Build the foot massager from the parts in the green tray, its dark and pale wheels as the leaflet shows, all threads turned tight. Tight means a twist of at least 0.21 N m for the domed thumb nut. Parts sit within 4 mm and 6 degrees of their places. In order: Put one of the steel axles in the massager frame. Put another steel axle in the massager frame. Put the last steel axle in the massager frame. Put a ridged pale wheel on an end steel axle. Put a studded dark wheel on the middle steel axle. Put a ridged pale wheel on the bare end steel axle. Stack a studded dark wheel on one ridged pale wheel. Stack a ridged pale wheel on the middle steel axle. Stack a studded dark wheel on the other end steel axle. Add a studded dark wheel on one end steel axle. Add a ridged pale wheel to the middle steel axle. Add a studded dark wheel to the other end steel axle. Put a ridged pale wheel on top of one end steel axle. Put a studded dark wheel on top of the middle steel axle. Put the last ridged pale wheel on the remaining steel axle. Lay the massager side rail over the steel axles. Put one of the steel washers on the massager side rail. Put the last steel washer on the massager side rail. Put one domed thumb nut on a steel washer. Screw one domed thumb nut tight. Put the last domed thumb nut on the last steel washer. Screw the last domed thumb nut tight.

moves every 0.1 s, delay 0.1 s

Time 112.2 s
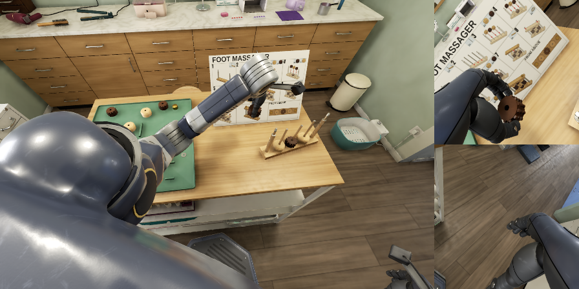C555 R602638233481598492591521536096t515488623i521606624m504606625r487607622l472604602e533629202 L536608359500600500474500403041t515482624i524426625m506425625r490458556l478458551e466605323 E533556

L548492485500507500500e534484506
L545496486500506499500e530487502
L536499488500505499500
L523501491500503499500
L512501495501502499500
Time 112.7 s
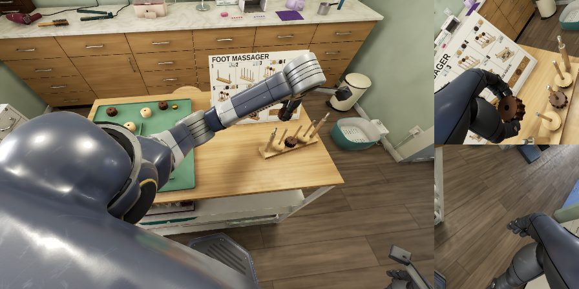C555 R602638233481598492591521536096t515488623i521606624m504606625r487607622l472604602e533628202 L560606352499600500463499407041t515482624i524426625m506425625r490458556l478458551e483596326 E533556

hold
hold
hold
hold
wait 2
L498500500
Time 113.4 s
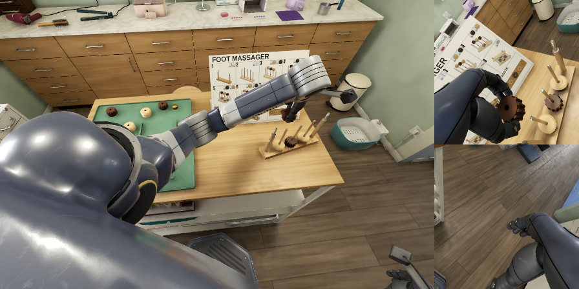C555 R602638233481598492591521536096t515488623i521606624m504606625r487607622l472604602e533628202 L562606352500600500462500407041t515482624i524426625m506425625r490458556l478458551e485596325 E533556

hold
hold
hold
L501503495
L502508491
L503512489
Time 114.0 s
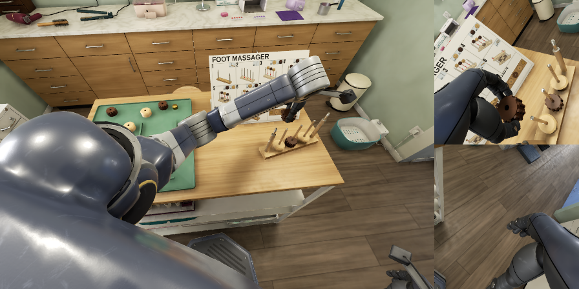C555 R602638233481598492591521536096t515488623i521606624m504606625r487607622l472604602e533628202 L562607351500600500462500407041t515482624i524426625m506425625r490458556l478458551e485597325 E533556

L503514489
L501513491
L500510496
L500509498
L499510499
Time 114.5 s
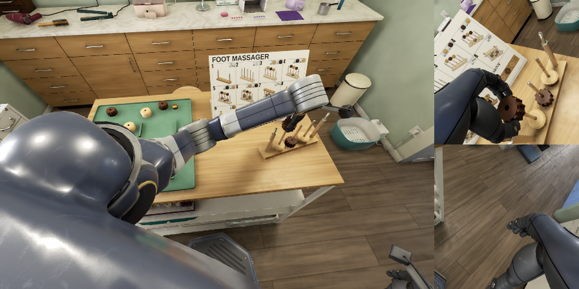C555 R602638233481598492591521536096t515488623i521606624m504606625r487607622l472604602e533628202 L564614347500600501462500407041t515482624i524426625m506425625r490458556l478458551e485601322 E533556

L499515500
L499520500
L499525500e492509495
L499528499e491509494
L499528499
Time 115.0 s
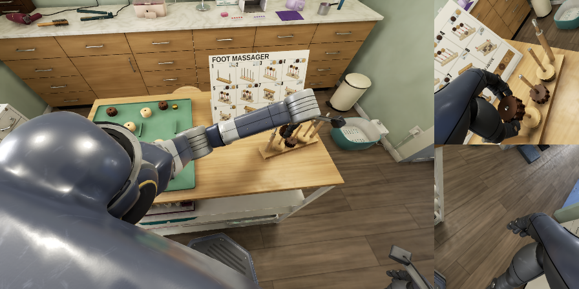C555 R602638233481598492591521536096t515488623i521606624m504606625r487607622l472604602e533628202 L564624347500600500462500407041t515482624i524426625m506425625r490458556l478458551e482605319 E533556

L499527499
L499522499
L499515499
L499507500
hold
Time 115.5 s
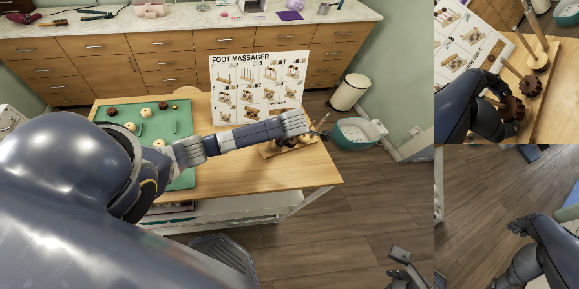C555 R602638233481598492591521536096t515488623i521606624m504606625r487607622l472604602e533628202 L564637347500600500462500407041t515482624i524426625m506425625r490458556l478458551e479610315 E533556

hold
L499499499i500505499r499499499
Lt501492499i500504500m500505499
Lt500497500i500501500m500502500r500499500
Lt500501500i500499500m500499500r501501501
Lt500502500i500498500m500498500
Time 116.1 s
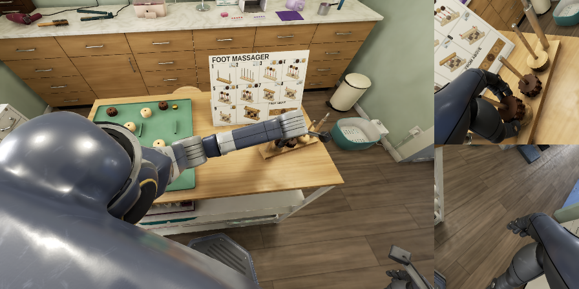C555 R602638233481598492591521536096t515488623i521606624m504606625r487607622l472604602e533628202 L564638347500600500462500407041t515482624i524426625m506425625r490457556l478458551e478611315 E533556

Lt500503500i500497500m500496500
Lt500504500i499496500m500496500
Lt500506500i500493500m500494500r499501502l500501503
Lr499501506
Ll501502506
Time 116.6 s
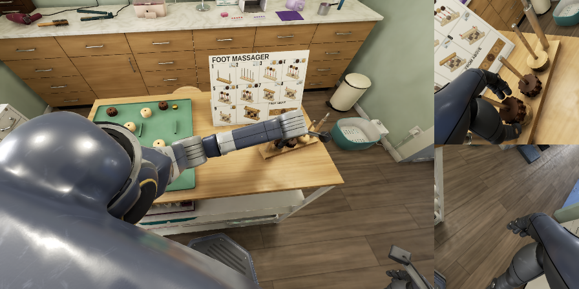C555 R602638233481598492591521536096t515488623i521606624m504606625r487607622l472604602e533628202 L564638347500600500462500407050t515486624i524422625m506421626r491458557l478458551e478611315 E533556

Lt500501500i500499500l501501503
Lr500500502
L499494499r500500502l500500502
L499486499r500500502l500500503
L499475500r500500502l500500502
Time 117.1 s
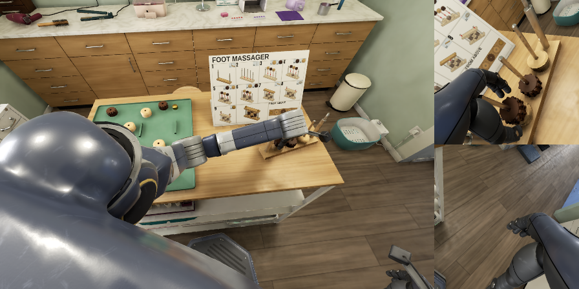C555 R602638233481598492591521536096t515488623i521606624m504606625r487607622l472604602e533628202 L564638347500600500462500407058t515490624i524417625m506417626r490459563l479460556e479610315 E533556

L499467500i500499500m500499500r500500502l500500502
L498462498e509484513
L495461497t500501500r500501501e507483514
L485462496500502500500l501500500
L473465495499504500500m500499500
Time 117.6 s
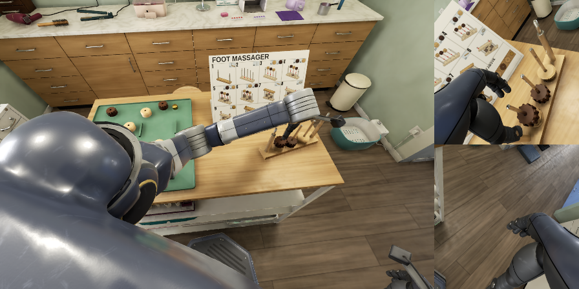C555 R602638233481598492591521536096t515488623i521606624m504606625r487607622l472604602e533628202 L563619347500600501462501407058t515490624i524416625m506416625r490459566l478461559e482604321 E533556

L461475498499505500500
L453486503500505500500i500499500
L449496506500504501500
L449502506499504501500e460514491
L449505507499504500500e459515486
